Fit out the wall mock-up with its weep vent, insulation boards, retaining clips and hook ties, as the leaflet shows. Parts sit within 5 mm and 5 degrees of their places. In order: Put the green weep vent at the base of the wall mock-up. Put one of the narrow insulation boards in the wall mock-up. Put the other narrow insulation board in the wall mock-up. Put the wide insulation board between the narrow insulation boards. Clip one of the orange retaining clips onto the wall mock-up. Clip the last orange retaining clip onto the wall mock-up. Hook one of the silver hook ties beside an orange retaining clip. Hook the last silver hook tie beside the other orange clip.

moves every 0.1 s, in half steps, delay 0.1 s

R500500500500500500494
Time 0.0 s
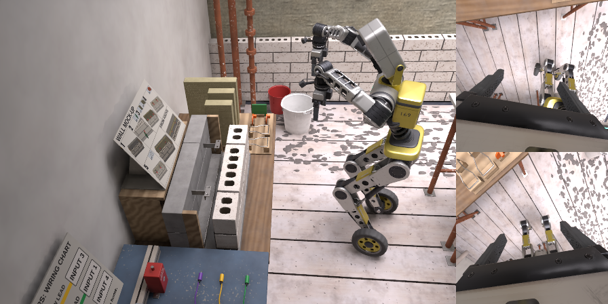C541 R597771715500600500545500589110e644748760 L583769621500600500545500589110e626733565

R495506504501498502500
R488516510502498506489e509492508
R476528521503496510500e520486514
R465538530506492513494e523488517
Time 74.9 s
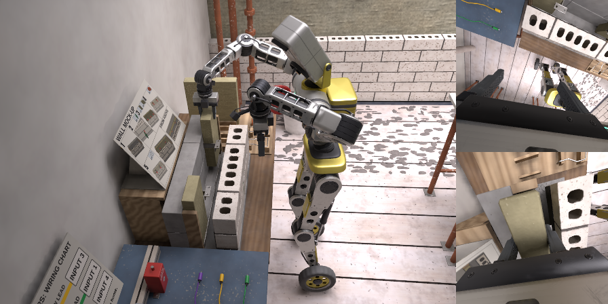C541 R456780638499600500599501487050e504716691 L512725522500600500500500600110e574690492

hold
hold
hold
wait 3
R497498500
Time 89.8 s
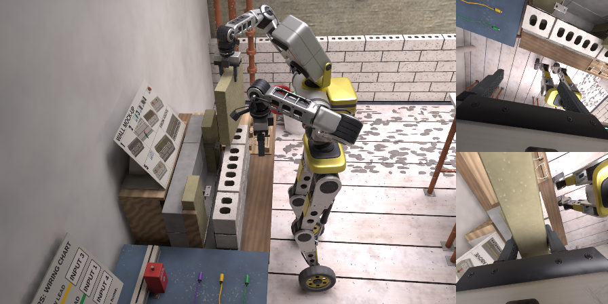C541 R484731636500600501596500474050e524685692 L512725522500600500500500600110e574689491

R490498435
R493498451
R496498467
R499498483
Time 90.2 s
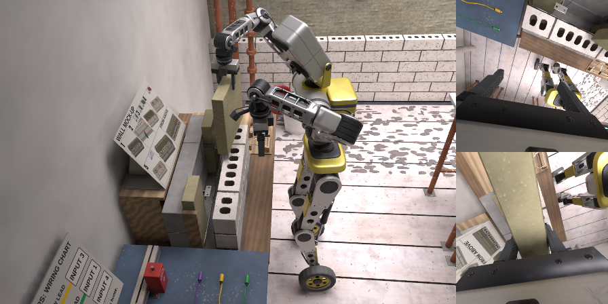C541 R482731623500600501597500474050e521683682 L512725522500600500500500600110e574689491

hold
hold
hold
hold
B499500502
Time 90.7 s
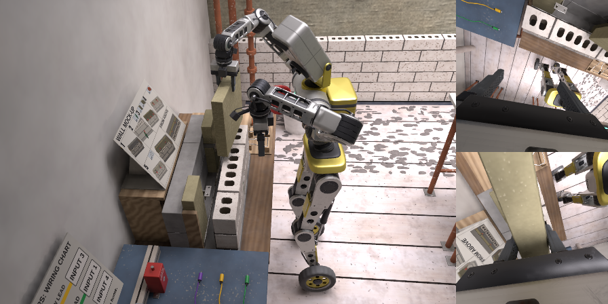C541 R482731622499600500596501474050e520683682 L512725522500600500500500600110e574689491

B499500504
B500500506
B501500507
B500500509
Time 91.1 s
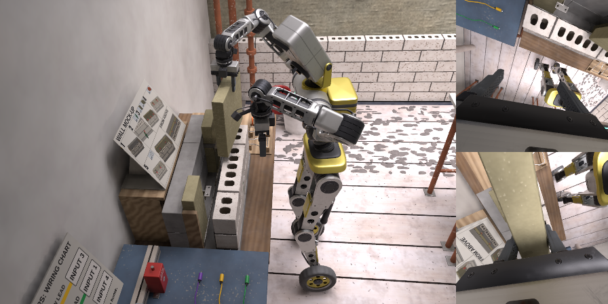C541 R482731621499600500597501475050e520683681 L513725521500600500499500600110e576689491

B500500511
B500500513
B500500514
B500500514
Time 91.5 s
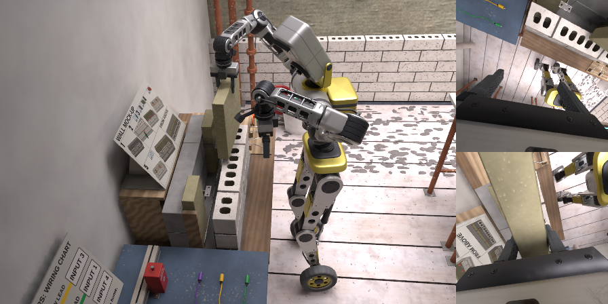C541 R481731617499600500598501479050e517683679 L516725519500600500496500600110e581689491

B500500515
B500500516
B500500517
B500500517
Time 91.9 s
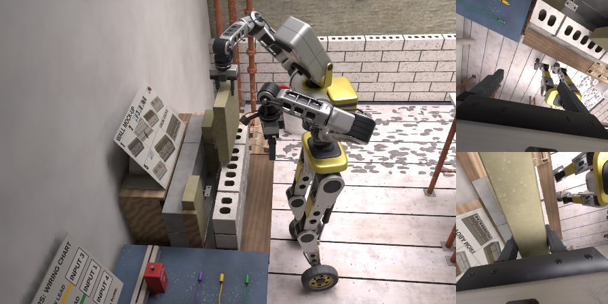C541 R481731613499600500598501483050e514683676 L520725516500600500491500600110e585689491

B500500517
B500500517
B500500517
B500500516
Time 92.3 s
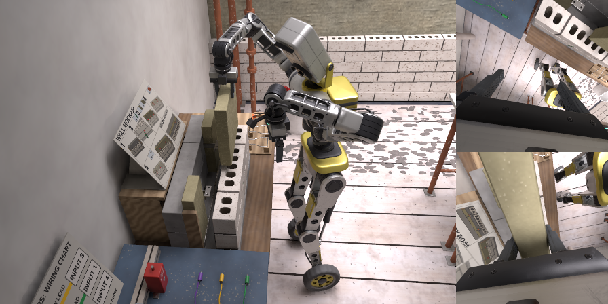C541 R481731606499600500599501488050e509683672 L525725512500600500486500599110e592689492

B500500515
B500500514
B500500513
B500500511
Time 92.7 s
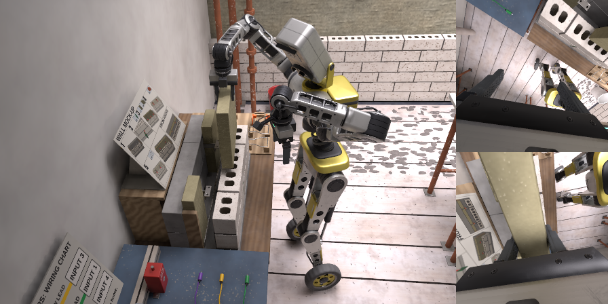C541 R481731602499600500600501493050e507683668 L529725510500600500481500598110e597689492

B500500509
B500500508
B500500507
B500500505
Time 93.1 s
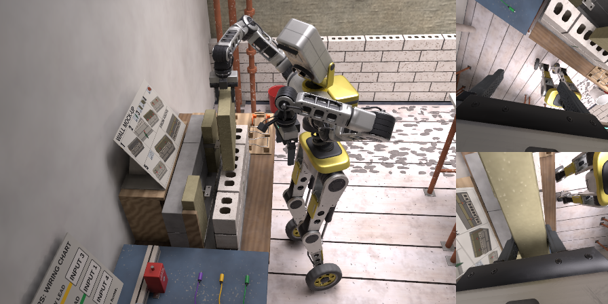C541 R481731599499600500600501496050e505683667 L532725509500600500479500598110e600689493

hold
hold
hold
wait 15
R495498494
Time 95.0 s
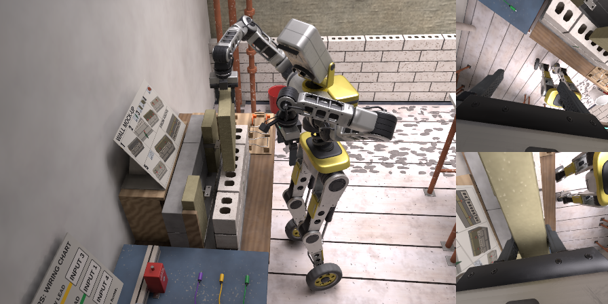C541 R481731598499600500600501496050e505683666 L533725508500600500478500597110e601689493

R491498487500502500500
R483498477500504500500
R477498470500504500500
R473498465500504500500
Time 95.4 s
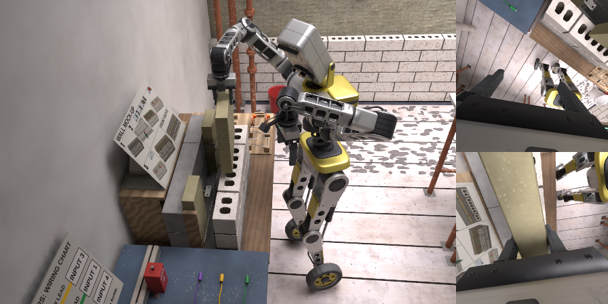C541 R477731594500600500600500494050e503684660 L533725508500600500478500597110e601689493

R472498464500506500500
R470500462498506501500
R470500462498504501500
R473498465500504500500
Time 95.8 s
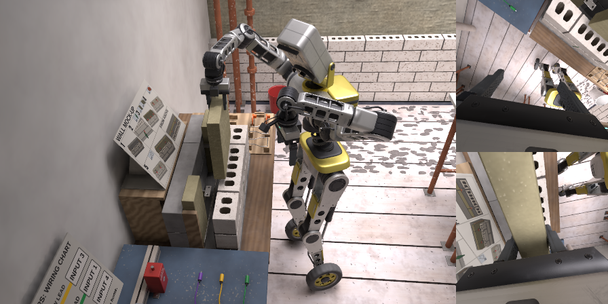C541 R471731585500600500600500490050e501687650 L533725508500600500478500597110e601689493

R477496470500504500500
R483498477498504501500
R490498485
R495498494
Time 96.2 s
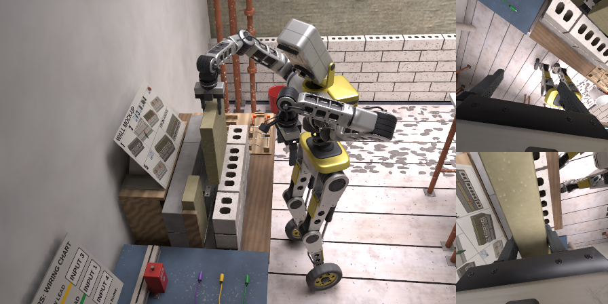C541 R467731580499600500599500488050e501689643 L533725508500600500478500597110e601689493

hold
hold
hold
R494498500
R486498502
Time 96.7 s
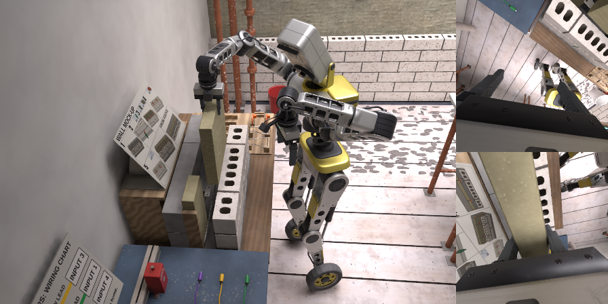C541 R467731580499600500599500488050e501689643 L533725508500600500478500597110e601689493

R477500504
R468500506
R463500506
R458502507501500502500
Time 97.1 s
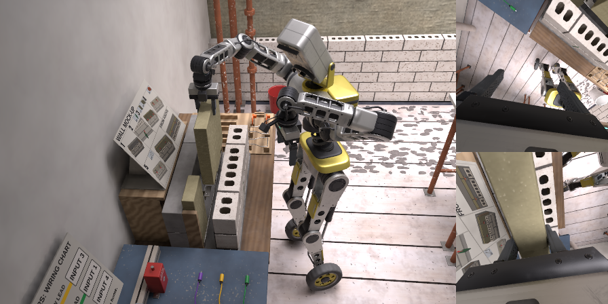C541 R460731581500600500599500488050e499692639 L533725508500600500478500597110e601689493

R458502507
R464504507
R470510505
R477518504
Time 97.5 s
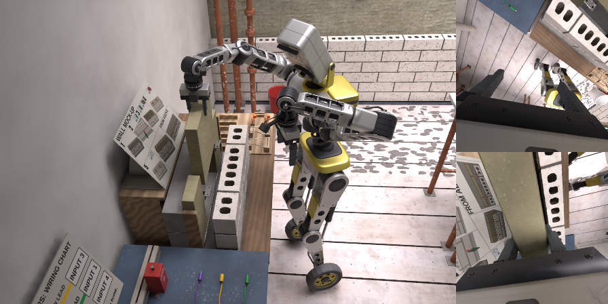C541 R452732582499600500599501488050e498695635 L533725508500600500478500597110e601689493

R488516502
R497512500
R500506500
hold
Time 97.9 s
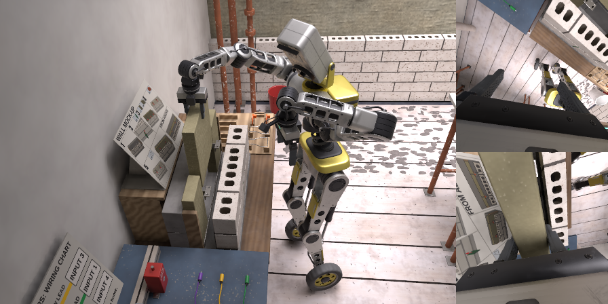C541 R450736582499600500599501488050e497698635 L533725508500600500478500597110e601689493

hold
hold
R499498498
R499500496500502503500
R499500496
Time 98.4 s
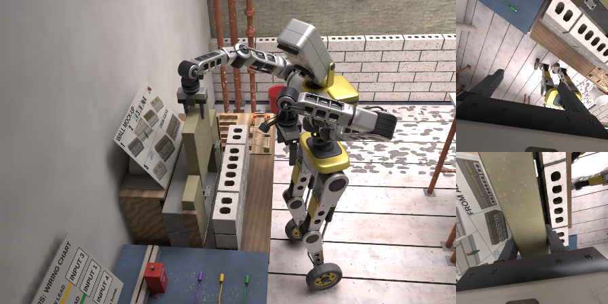C541 R450737582499600500599501487050e497698634 L533725508500600500478500597110e601689493

hold
hold
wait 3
R497498500
R496498498
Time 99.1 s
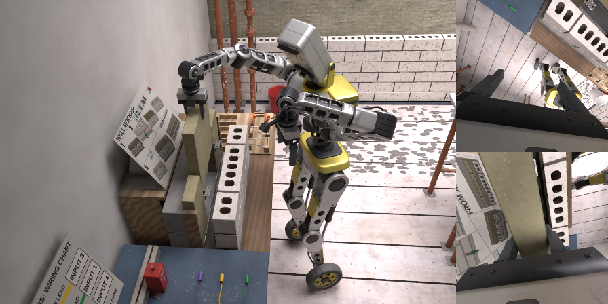C541 R450737582499600500599501487050e497698634 L533725508500600500478500597110e601689493

hold
hold
hold
R497504500
R497512500
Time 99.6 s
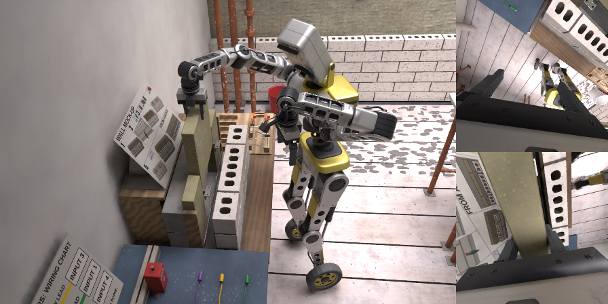C541 R449737582499600500599501487050e497699633 L533725508500600500478500597110e601689493

R497520500
R497528500
R497534500
R499538498
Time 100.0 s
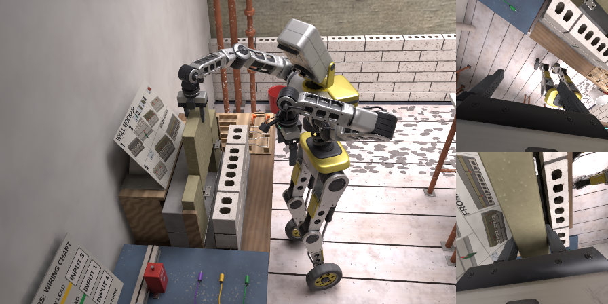C541 R449742581499600500599501487050e495700636 L533725508500600500478500597110e601689493

R499538498e495502512
R500538500
R497536500
R497536500
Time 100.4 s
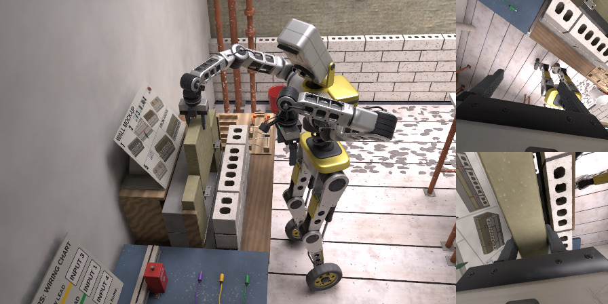C541 R450751581499600500599501487050e493702639 L533725508500600500478500597110e601689493

R497536500
R497538500
R497540500
R497538500
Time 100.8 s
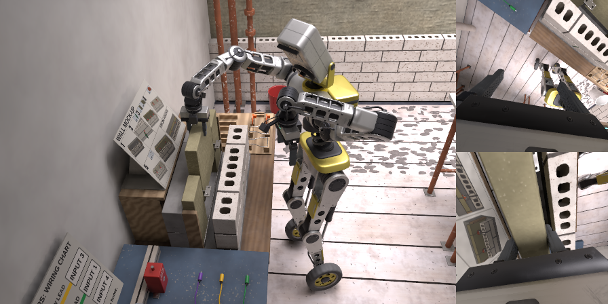C541 R449760581499600500599501487050e491705640 L533725508500600500478500597110e601689493

R497538503
R496538501
R496538501
R496538501
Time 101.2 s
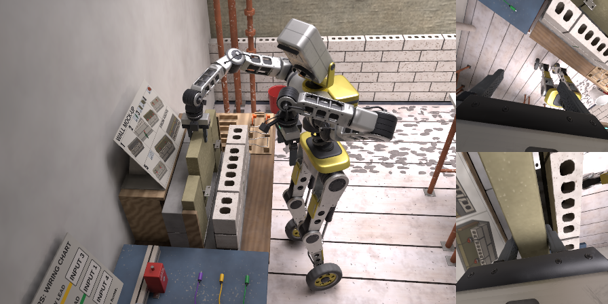C541 R449769582500600500599500487050e490709641 L533725508500600500478500597110e601689493

R497536500e497508500
R497536500
R497532500
R497528500
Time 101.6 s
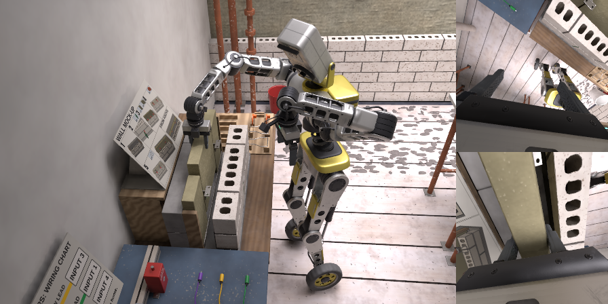C541 R449777582500600500599500487050e489711641 L533725508500600500478500597110e601689493

R497522500
R497514500
R497504500
hold
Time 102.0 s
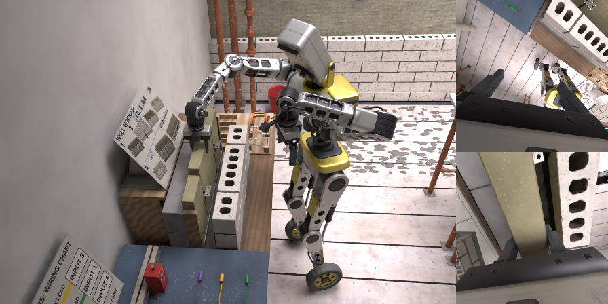C541 R449782582500600500599500487050e488714641 L533725508500600500478500597110e601689493

hold
R497500500
R497504500
R497508500
R498510501
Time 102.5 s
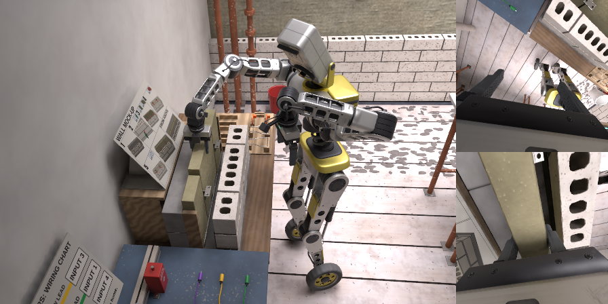C541 R449783582500600500599500487050e488714641 L533725508500600500478500597110e601689493

R499512498
R499512498
R497512500
R497514500
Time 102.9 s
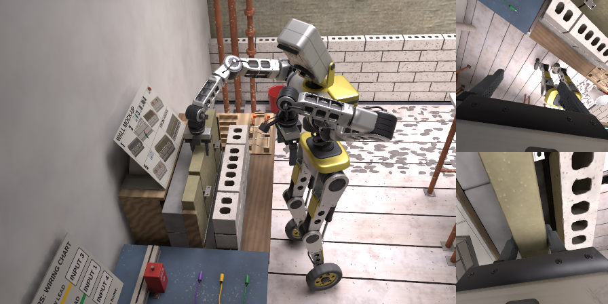C541 R449786581500600500599500487050e488716641 L533725508500600500478500597110e601689493

R497512500
R497510500
R497508500
hold
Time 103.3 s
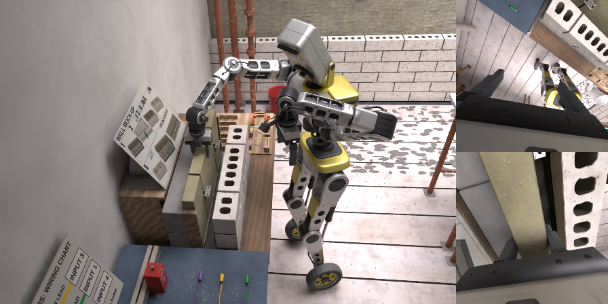C541 R449789582500600500599500487050e487717641 L533725508500600500478500597110e601689493

hold
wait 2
R497502500500500503530
hold
hold
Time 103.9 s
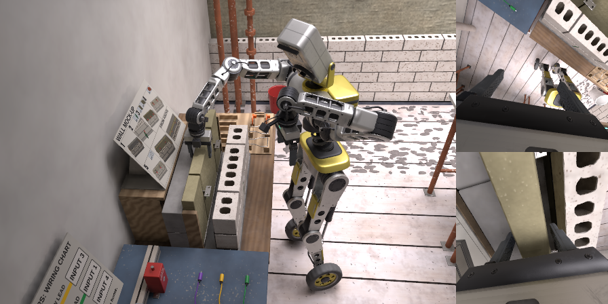C541 R449789582499600499599501487080e487717641 L533725508500600500478500597110e601689493

hold
hold
hold
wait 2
R503502500
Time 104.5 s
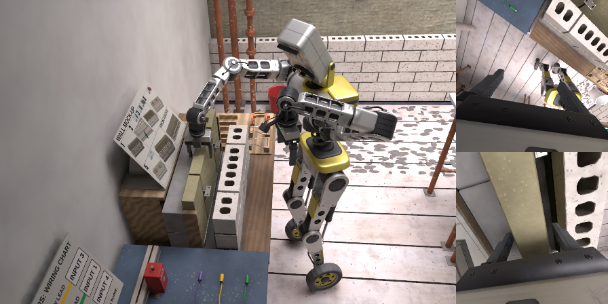C541 R449789582498600500599501487080e487717641 L533725508500600500478500597110e601689493

hold
hold
hold
R500488500
R500476500
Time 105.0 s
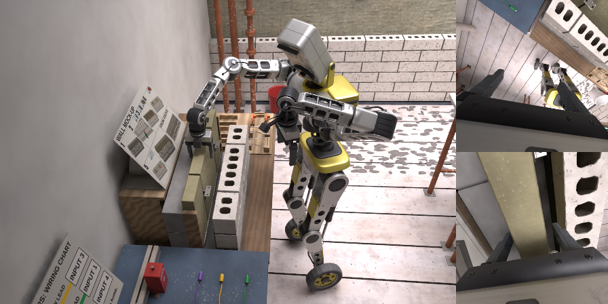C541 R449789582499600500599501487080e487716641 L533725508500600500478500597110e601689493

R500460500502498499500
R499450498502494499500
R500448497502490499500
R504454502502486499500
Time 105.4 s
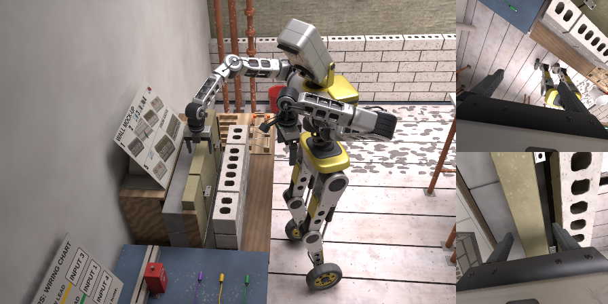C541 R449781581499600500599501489080e488714641 L533725508500600500478500597110e601689493

R508466509499478498500e506478510
R510480518499472498500
R515488527500470500500
R520492533500470500500
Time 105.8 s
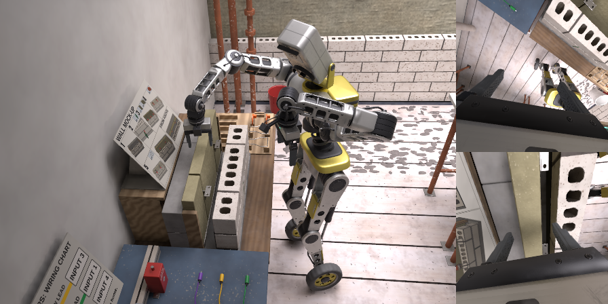C541 R450774583500600500600500505080e489709643 L533725508500600500478500597110e600690493

R523494536500470500500
R522494539502470499503
R524496540502470499500
R524498540500470500491
